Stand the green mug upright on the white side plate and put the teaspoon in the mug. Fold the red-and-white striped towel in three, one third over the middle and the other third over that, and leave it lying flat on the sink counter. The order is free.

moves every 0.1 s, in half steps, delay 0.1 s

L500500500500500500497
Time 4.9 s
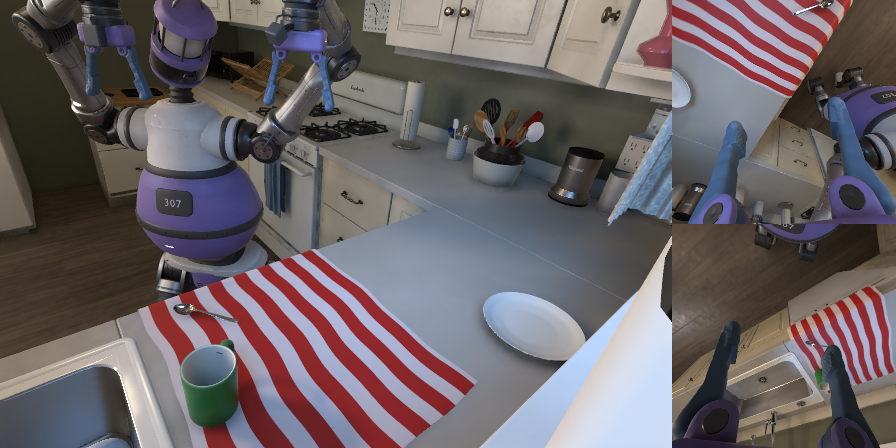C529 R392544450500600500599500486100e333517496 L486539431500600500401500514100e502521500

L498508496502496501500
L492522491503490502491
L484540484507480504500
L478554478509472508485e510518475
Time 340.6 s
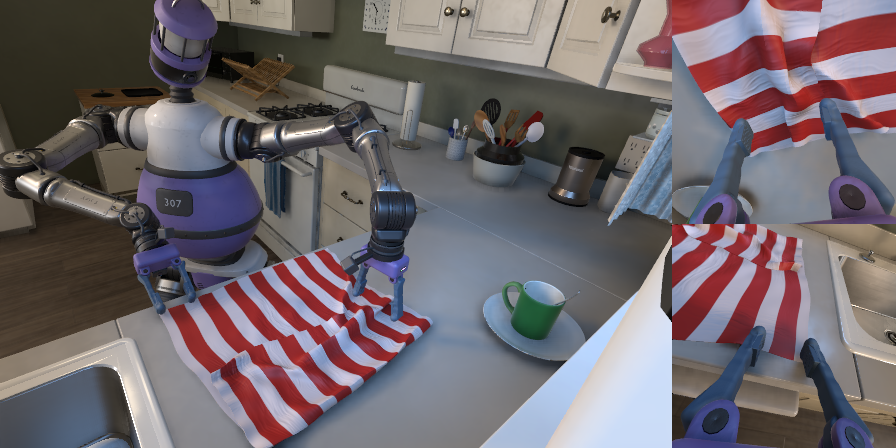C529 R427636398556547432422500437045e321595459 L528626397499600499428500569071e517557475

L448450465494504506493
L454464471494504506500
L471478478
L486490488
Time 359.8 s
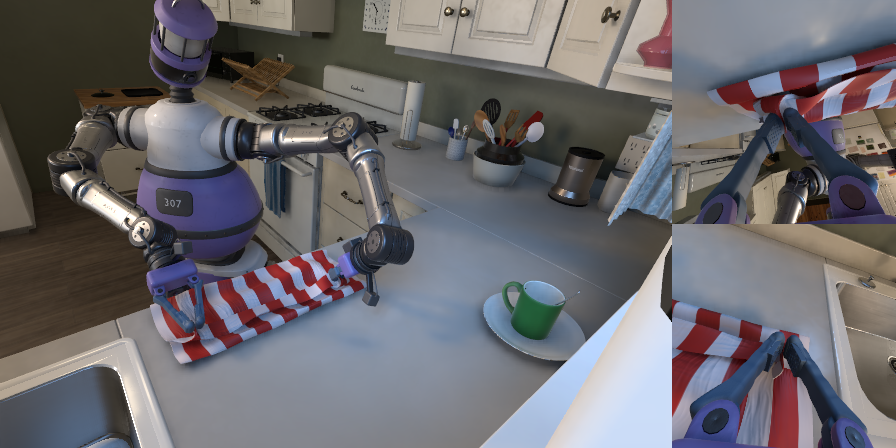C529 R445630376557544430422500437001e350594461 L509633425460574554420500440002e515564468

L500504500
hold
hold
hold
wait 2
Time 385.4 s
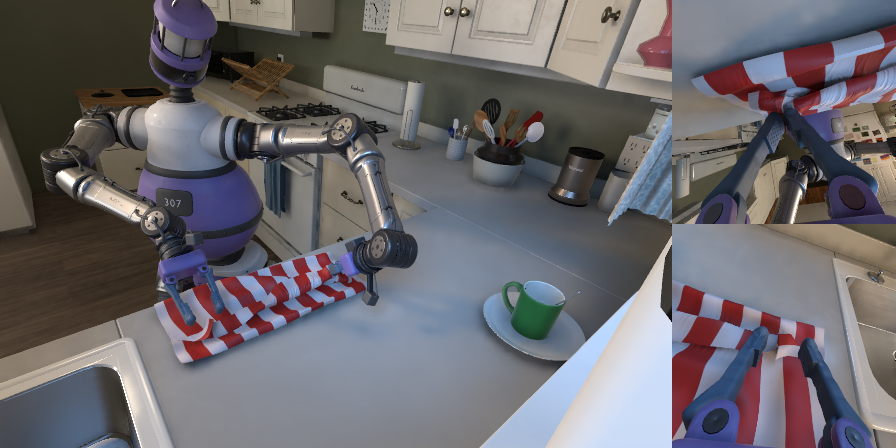C529 R447632385556547432422500437040e347593460 L509630429455567559420500440002e515563468

hold
R500502500
hold
R500500500500500500496
hold
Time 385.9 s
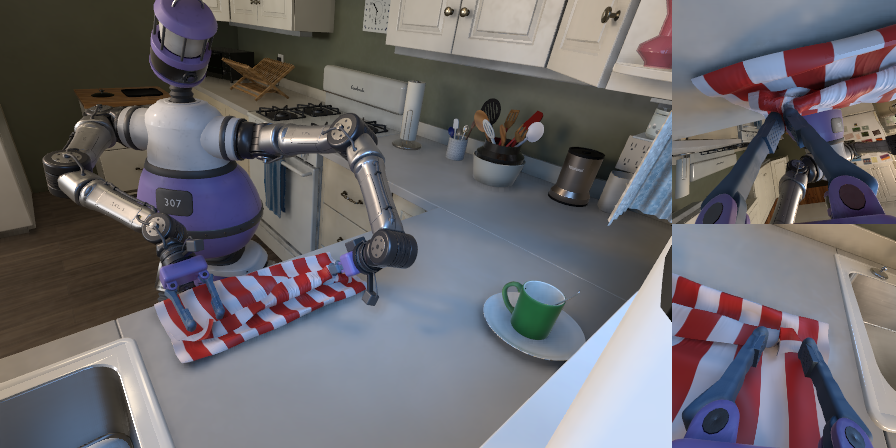C529 R447633385556547432422500437040e347594461 L509630429455567559420500440002e515563468

hold
hold
R500500500500500500490
hold
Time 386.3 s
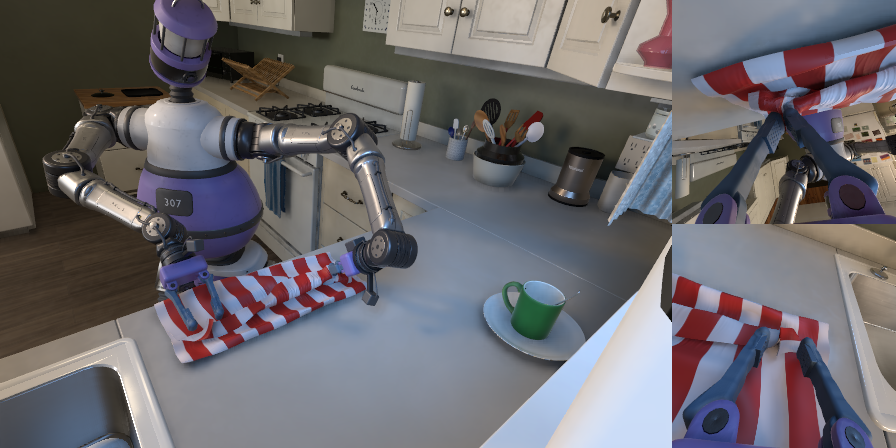C529 R447633385556547432422500437026e347594461 L509630429455567559420500440002e515563468

hold
hold
R500500500500500500490
hold
hold
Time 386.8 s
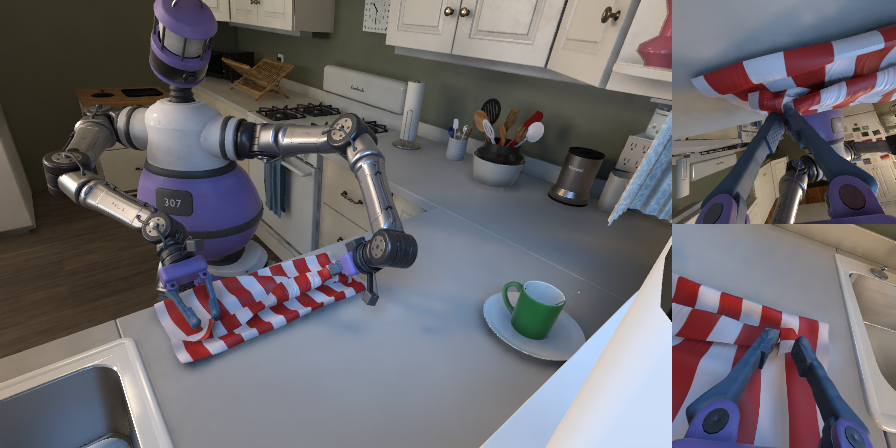C529 R447633385556547432422500437016e347594461 L509630429455567559420500440002e515563468

hold
R501502498500500500492
hold
hold
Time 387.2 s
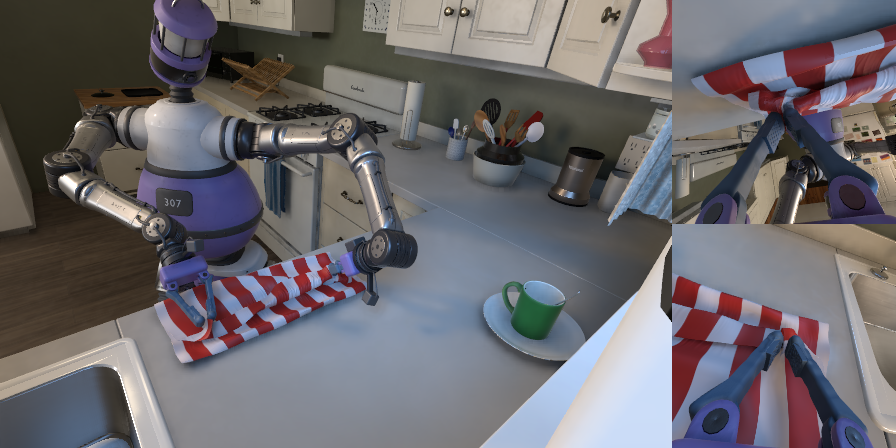C529 R447633385556547432422500437006e347594461 L509630429455567559420500440002e515563468

hold
R501500498500500500494
hold
hold
R501502498
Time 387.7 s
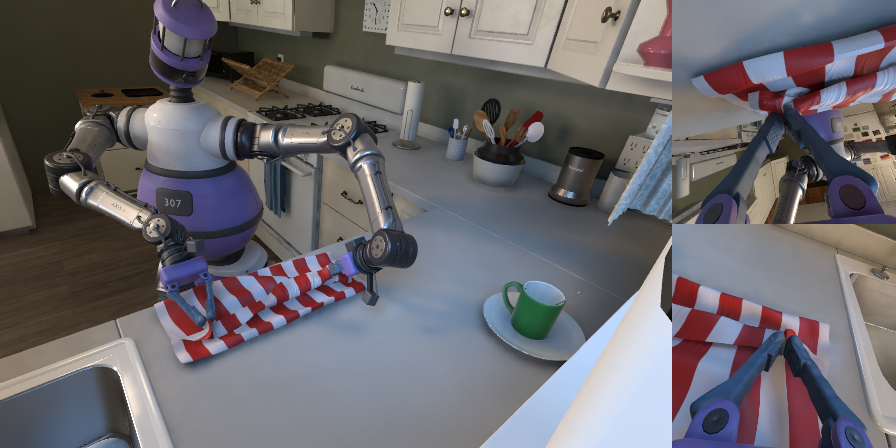C529 R447633384556547432422500437001e348594461 L509630429455567559420500440002e515563468

R498498499
R497490501
R496482502
R495476504
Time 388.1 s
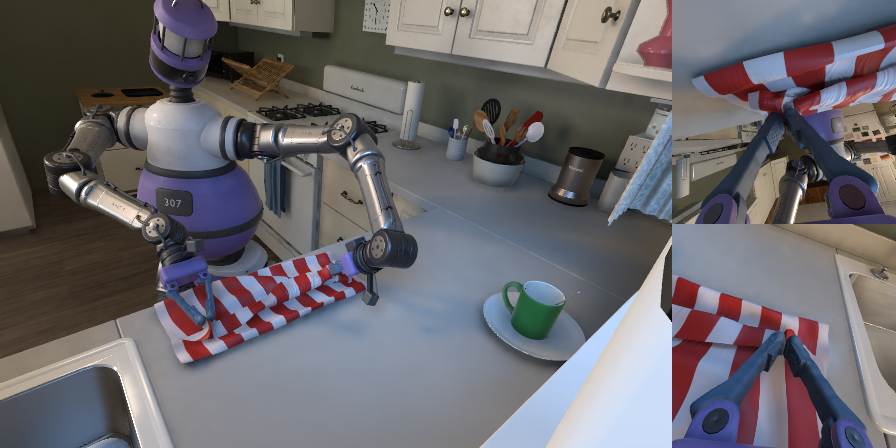C529 R447632384556547432422500437001e347593460 L509630429455567559420500440002e515563468

R495474504
R496478502
R496486502
hold
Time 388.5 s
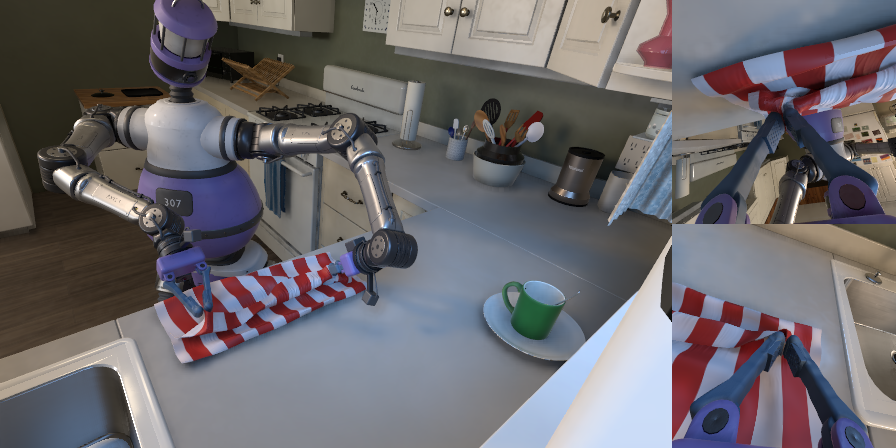C529 R446627385556547432422500437001e345590460 L509630429455567559420500440002e515563468

hold
hold
R496488500 L496486502498500496500
R487472499498500499500 L493468508494500494500
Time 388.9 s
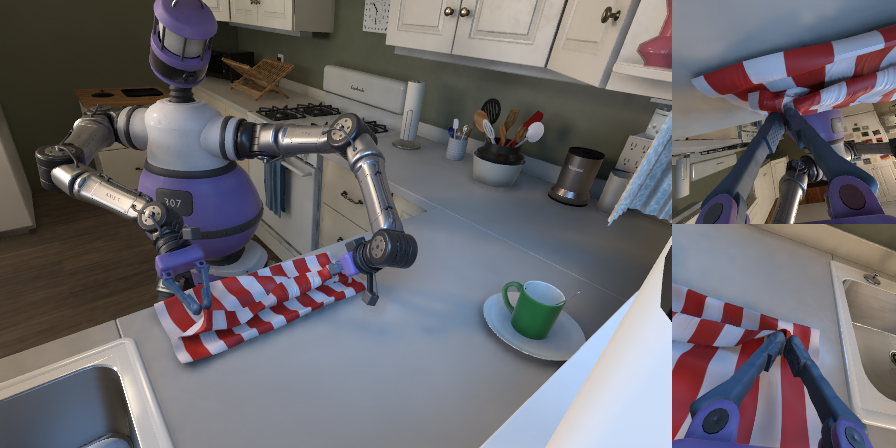C529 R445626385556547432422500437001e344589460 L508629429456568559420500440002e515562469

R477452500 L489448515489500491500
R468440503498500499500e462458494 L486436520485500489500e518446557
R463436508498500499500e455456495 L480432526485500489500
R458438517e445456498 L475434532485500489500
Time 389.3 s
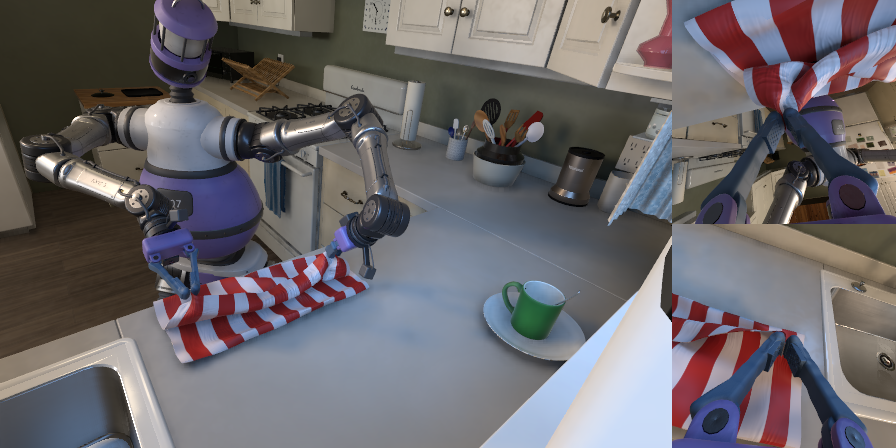C529 R438612386556546431422500437001e336582458 L504614434462578550420500440002e519551481

R453442528 L468442539485500489500
R452448539503500502500 L464448546485500489500
R449454544504500505500 L461452551485500489500
R448460551506500506500 L459460555485500489500
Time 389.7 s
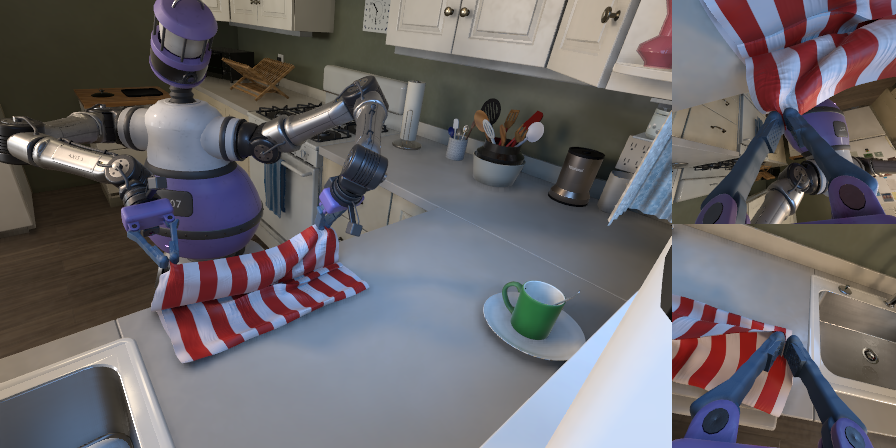C529 R426601395555548432422500437001e322572459 L496603445469586540420500440002e523545499

R448472553507500504500 L456470556489500491500
R449486556507500504500 L456482556491500492500
R452500555506500506500 L459498555494500494500e502488552
R457512554506500506500 L460510553497500498500e502492545
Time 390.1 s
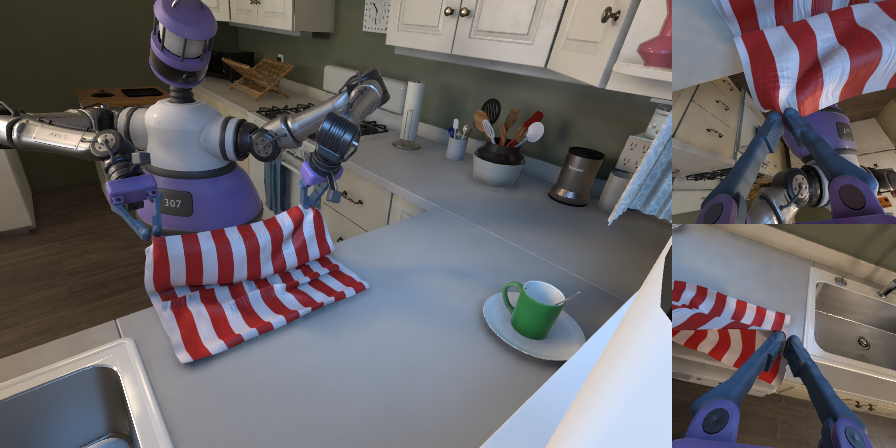C529 R415598408554553434422500437001e309567462 L487601457474590534420500440002e525542513

R461520551505500503500 L462518550498500499500
R463524548505500503500 L466520547498500499500
R470520540505500503500 L473516538498500499500
R479514527 L480510526
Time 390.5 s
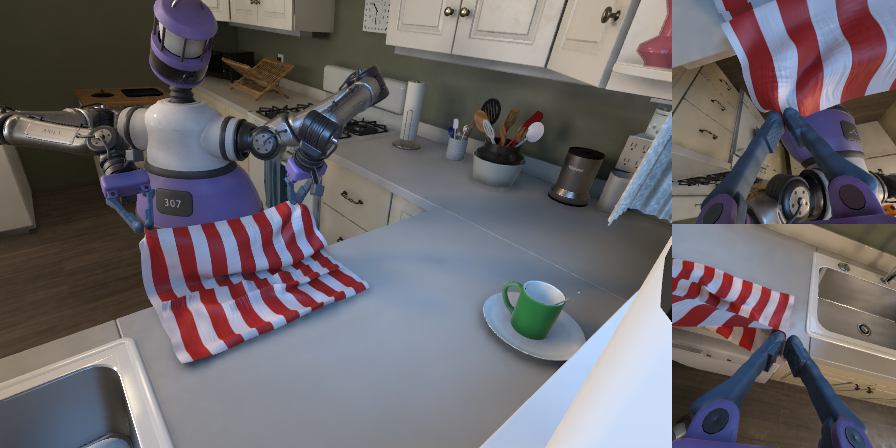C529 R409602417553555435422500437001e300567465 L480605466475591533420500440002e526542520

R490508513502500504500 L491506511
hold
R500500500
hold
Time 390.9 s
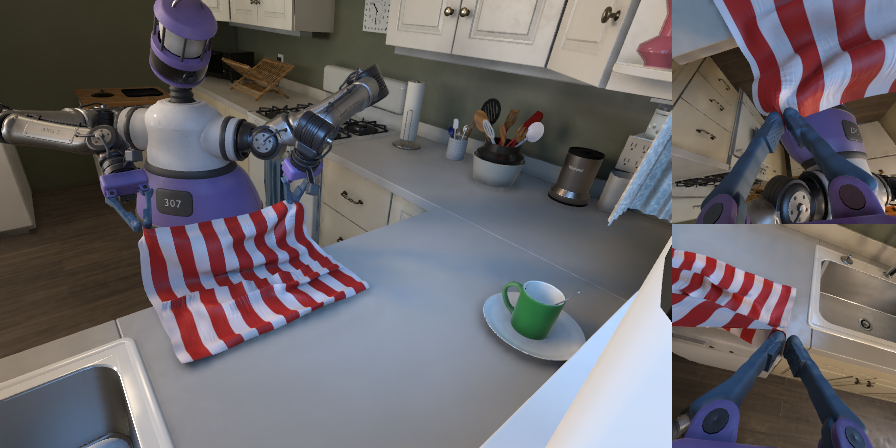C529 R407603418552557436422500437001e299567465 L479605467475591533420500440002e526542521

hold
L500500500
hold
hold
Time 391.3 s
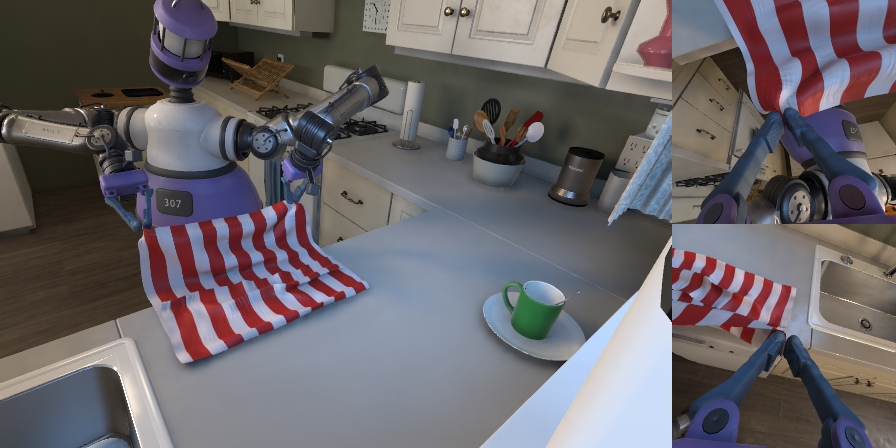C529 R407603418552557436422500437001e299567465 L479605467475591533420500440002e526542521

hold
hold
hold
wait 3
R509492484498500499500 L509498492500496500500
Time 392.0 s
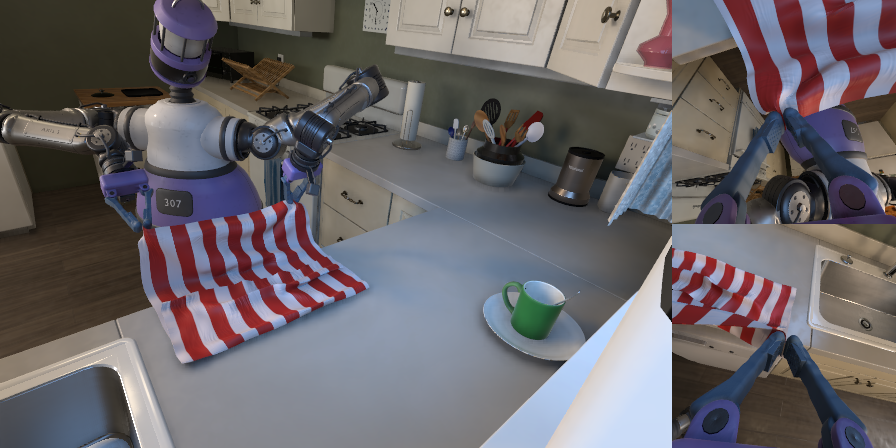C529 R407603418552557436422500437001e299567465 L479605467475591533420500440002e526542521

R521482468497500498500 L520494482502490501500
R533476452496500495500 L536494465503480502500
R539474441496500495500 L547494451504472505500
R538482443494500494500 L547498446506466506500
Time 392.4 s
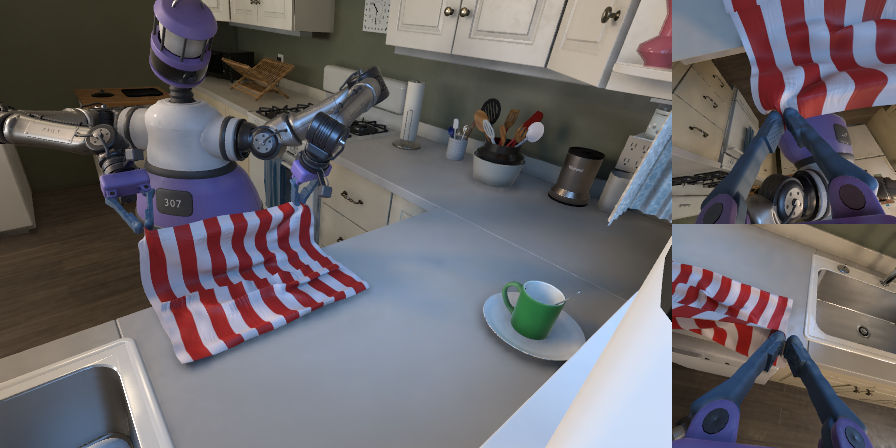C529 R415598407553554435422500437001e306566463 L487604458467589530432499427002e526543519

R535492448493500496500 L542504451506464506500
R530504453493500496500 L535510456504462505500
R529512454494500494500 L532512456502462504500e510520490
R528520456494500494500 L529516459503464506500e518534492
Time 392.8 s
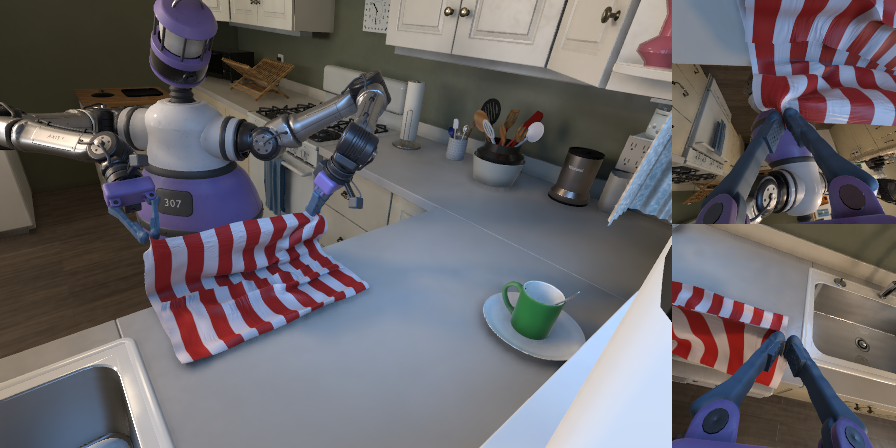C529 R422599397556549433423501436001e315570461 L495606449455587522455500411002e528546516

R527526458495502497500 L528522460502464508500e524548495
R527532462497502498500 L527528462502462508500e523550500
R523534465497500498500 L523532465504462509500
R521534468 L523532465503464511500
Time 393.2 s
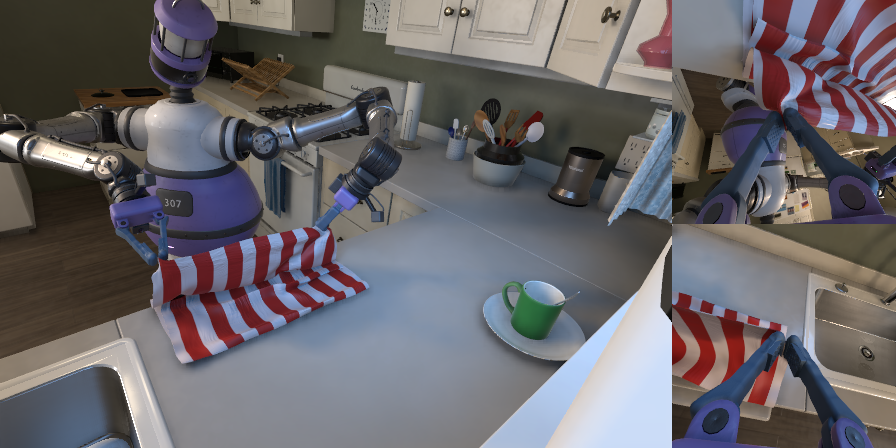C529 R428606389556546432423500436001e323575459 L501612440444582510482500402002e532556514

R517534471498502499500 L523534465501464510500e512532500
R523540469498502499500 L523534465500464512500e514540504
R526546464497500498500 L523536465499466513500e512536500
R527548462 L522536462500468516500e507528495
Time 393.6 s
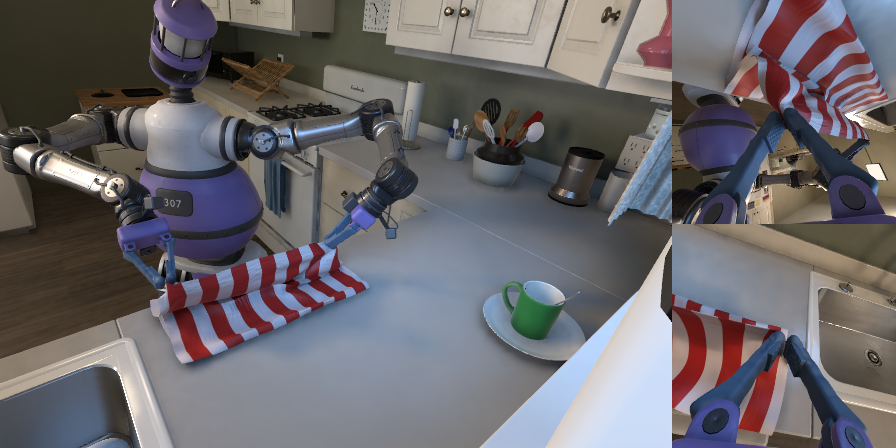C529 R432614382556545431422500437001e331582458 L505619433436577496505500400002e535564514

R526548464 L523536460500470516500
R527538462 L526528459498474511500
R529528461 L526520459499478506500
R523520469 L519512467499484502500
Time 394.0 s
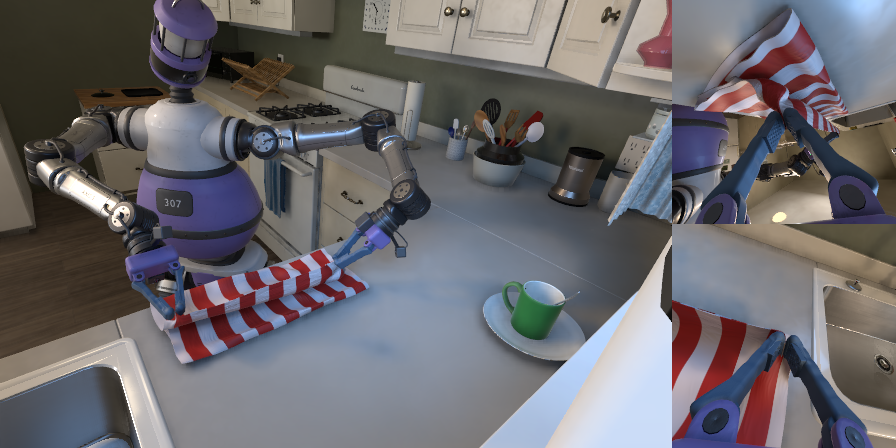C529 R439623374557545431423500437001e343588459 L511625425432571483525501403002e536570512

R516512477 L512506479497490501500
R507502488 L505500491
L502500497500498500500
R500500500 L500500500
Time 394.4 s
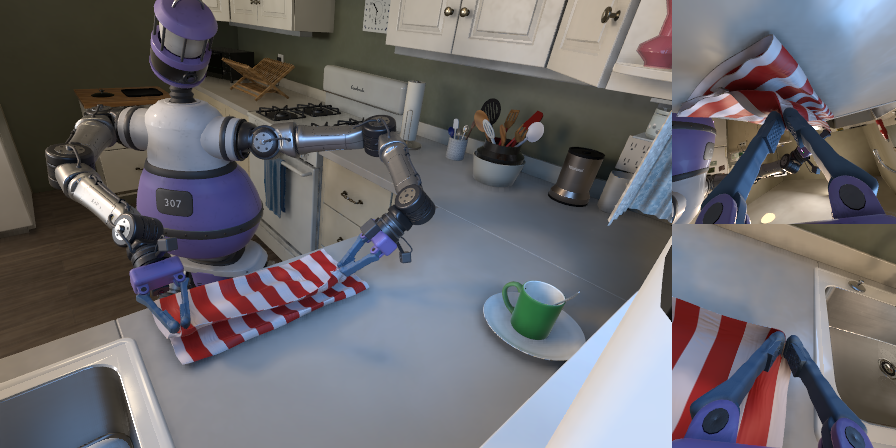C529 R441624371557544430422500437001e349589461 L512626422432570479529500404002e537572511

hold
hold
hold
hold
hold
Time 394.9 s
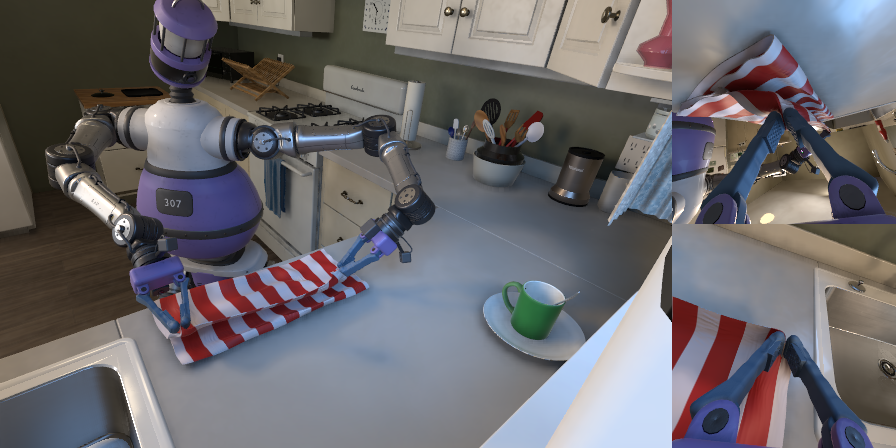C529 R441624371557544430422500437001e349589461 L512626422432571479529500404002e537572511

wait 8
L506500501
L512500503499498502500
L519502507497494505500
L526502508498492508500
L529502510498492508500e503504511
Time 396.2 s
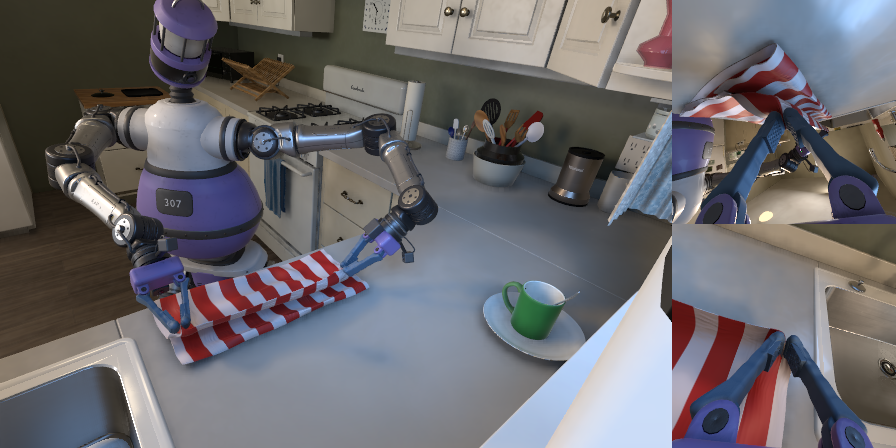C529 R441624371557544431423500437001e349589461 L515626423431568476532500405002e537571512

L529504510499492506500e504510514
L523504509498494503500e503508511
L518502506499496502500
hold
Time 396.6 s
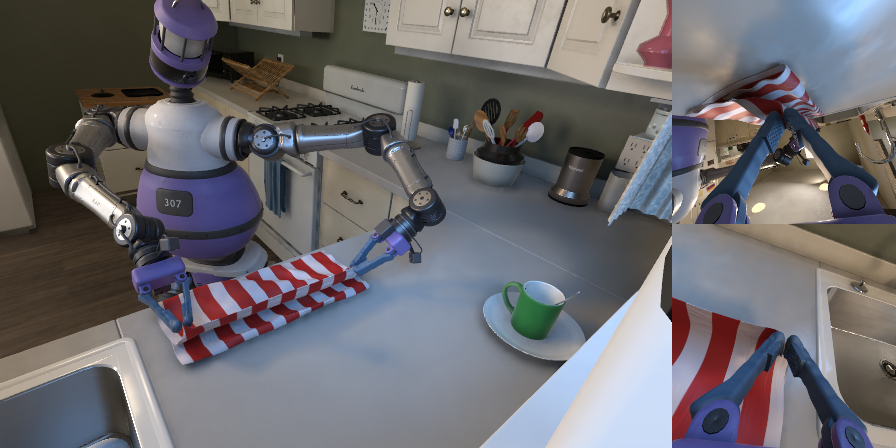C529 R442624372557544431423500436002e349590461 L520627424429564472537500407002e537572515

hold
hold
hold
R492502493 L500502500
R492504493 L497506494
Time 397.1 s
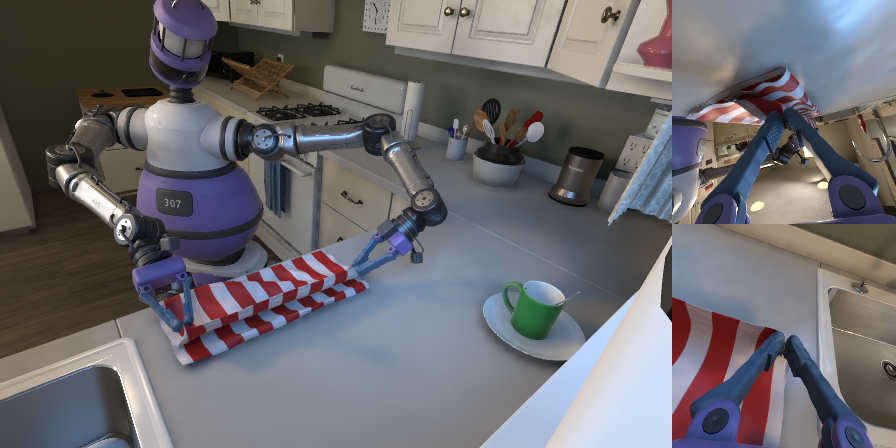C529 R442624372557544431423500436001e349590461 L520627424429564471537500407002e537572514

R492506493 L493508489
R494508494 L490508485
R495506497 L489506487
R497504498 L490506490
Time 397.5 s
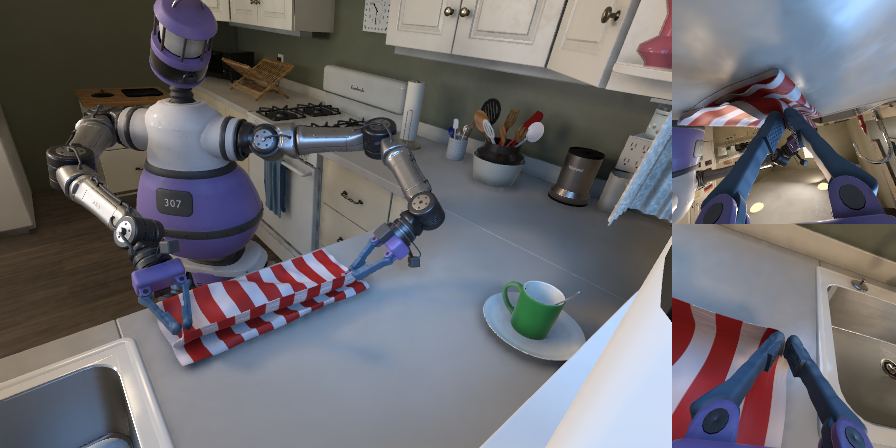C529 R441626371557544431423500437001e349590461 L518629421429564471537500407002e537575512

L494504494
hold
R500500500
hold
L500498500
R500496500 L499494497
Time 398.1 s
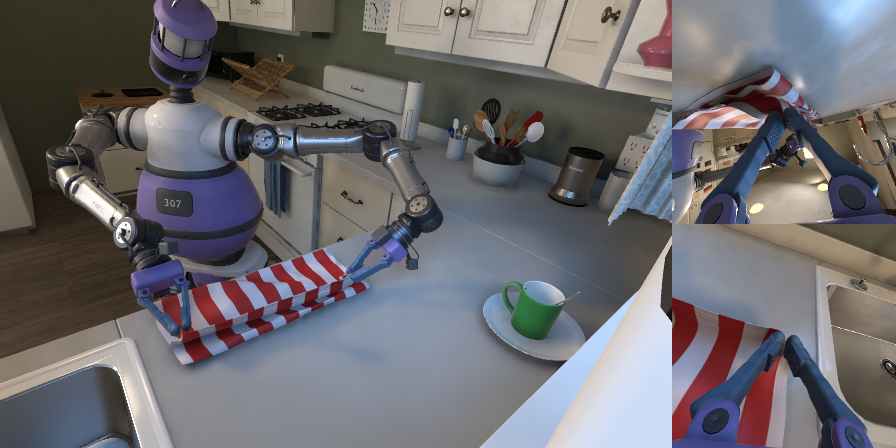C529 R441626371557544430423500437001e349591461 L518629420429565471537500407002e537576512

R500490500 L500488496
R500486500 L500486496
R500488500500500500510 L500488496500500500510
R500494500500500500506 L499492497500500500505
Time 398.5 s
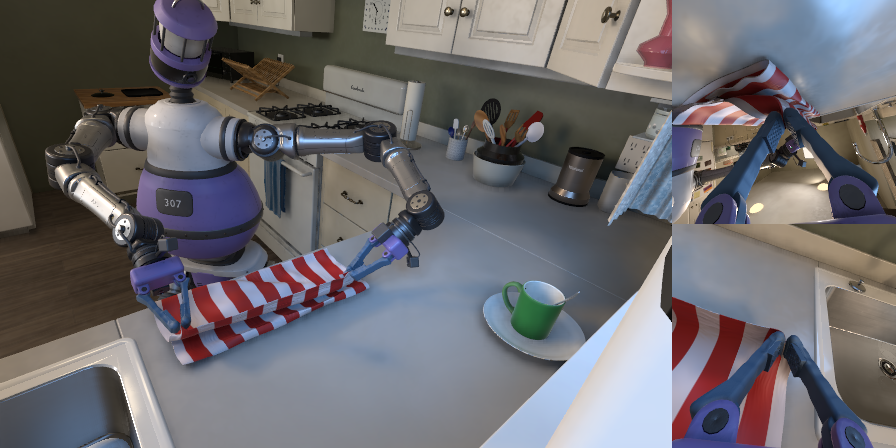C529 R441624371557544430422500437001e349589461 L518626419429565472537500407002e537577512

R501498498500500500513 L500496500499500502511
L500500500
hold
hold
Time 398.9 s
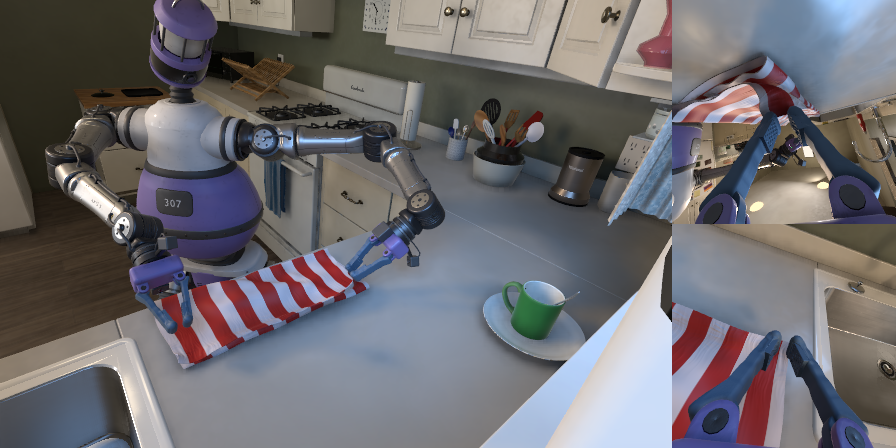C529 R441623371557544430422500437014e349589461 L517626419429564471537500407013e537577512

R500500500500500500511 L500500500501500498510
hold
hold
hold
R500500500500500500510 L500500500500500500509
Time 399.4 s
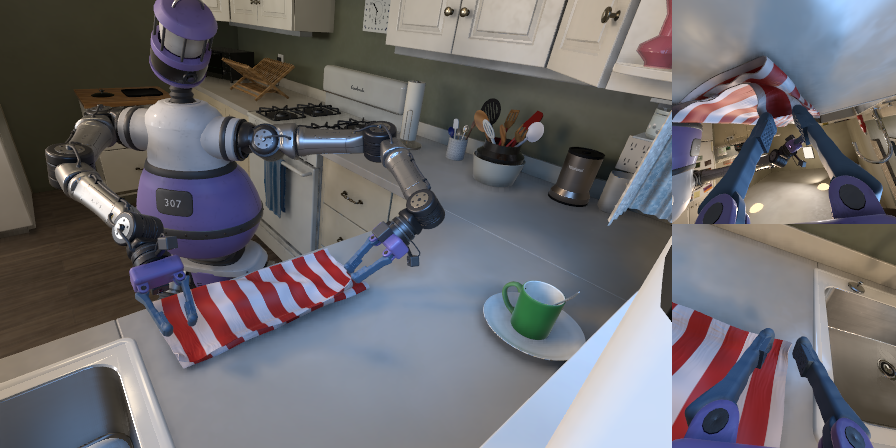C529 R441623371557544430422500437025e349589461 L517626419429565472537500407022e537577512

hold
R500500500500500500504 L500500500500500500504
hold
hold
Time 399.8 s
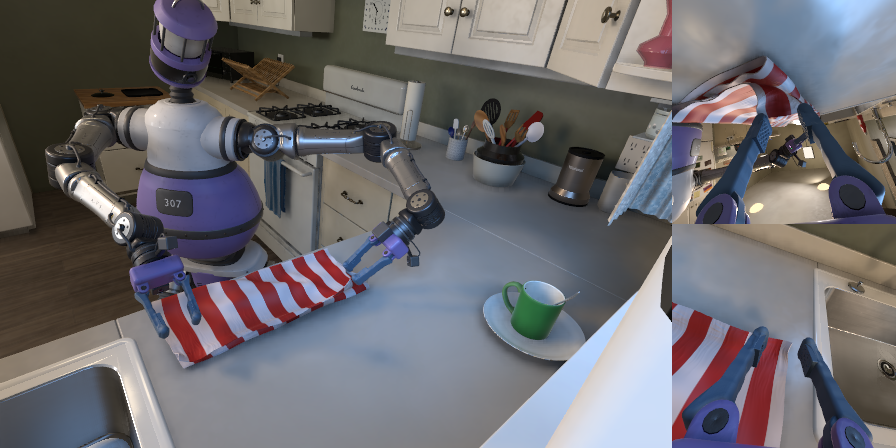C529 R441623371557544430422500437040e349589461 L517626419429565472537500407035e537577512

hold
L502498501
R499496502 L508496502
R499492502 L514492504
R499484502 L524486507
R499478502 L532482509
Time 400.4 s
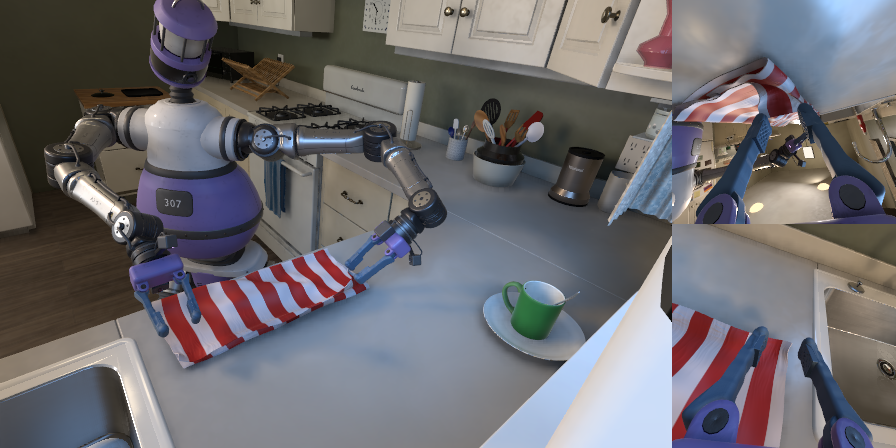C529 R441622371557544430422500437040e348588461 L520625420429565472537500407035e537576512

R495468504502500501500 L535476511
R493458508503500502500 L536472514502500497500
R489446515505500503500 L531460518505500487500
R485438521509500508500 L525450521508500482500
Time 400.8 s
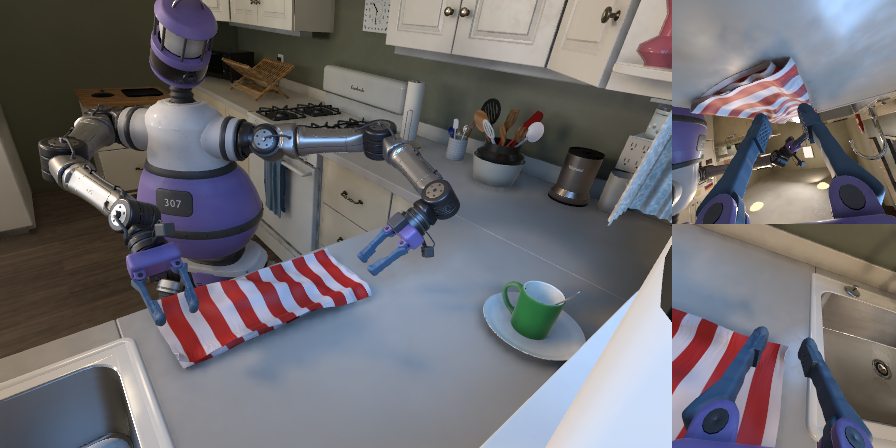C529 R439613373556547431422500437040e345582460 L528618423432568473537500407035e537574513

R480436526513500510500 L518442524509500477500
R479438527513500510500 L516444523510500475500
R483450522509500508500e486456504 L512456519509500480500
R489466515506500506500 L506470513505500487500
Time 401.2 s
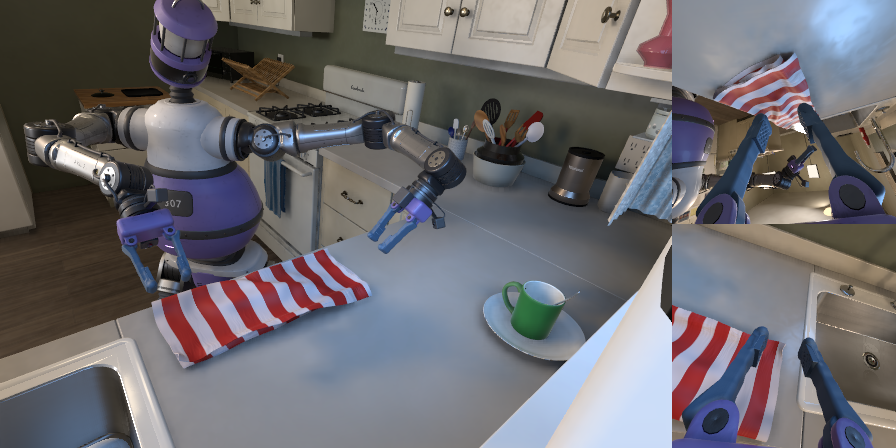C529 R435600378553555435422500437040e341572460 L532607428443579477537500407035e536567516

R496484507 L505484507502500492500
R499496502502500501500
hold
hold
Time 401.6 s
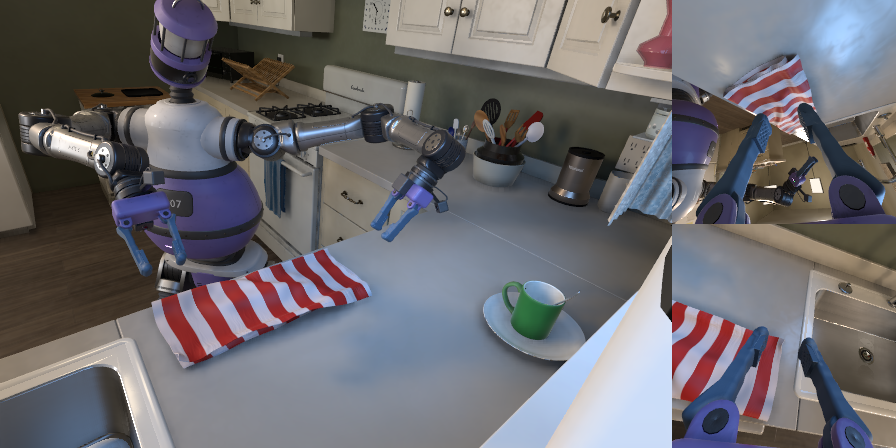C529 R434597379551558437422500437040e341570461 L532604429447582479537500407035e536565517

hold
hold
R492492507502500501507 L499490509501500498507
R480480514505500503523 L499480522503500495524
R467466525506500506500 L496464539504500489500
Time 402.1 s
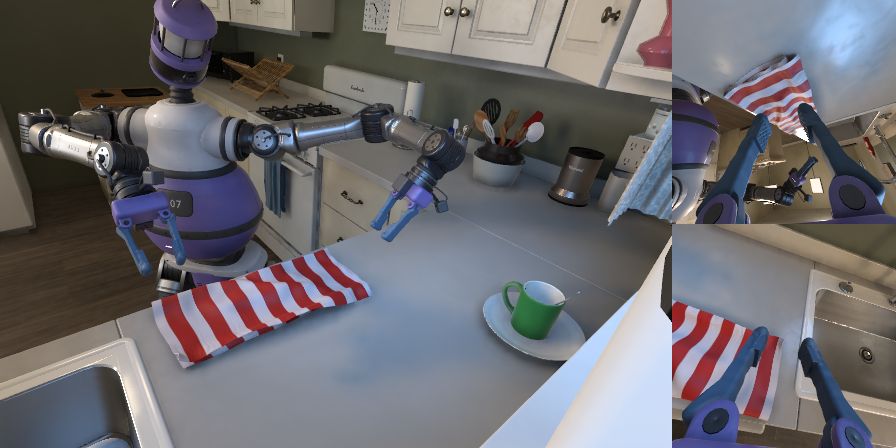C529 R433596380551559437422500437040e338568461 L532603431448583479537500407035e535563519

R458458533508500507537 L494452550506500485540
R453452537509500508500 L496446555507500483500
R453454537509500508516 L496446555507500483516
R453456537509500508500 L496448555507500483500
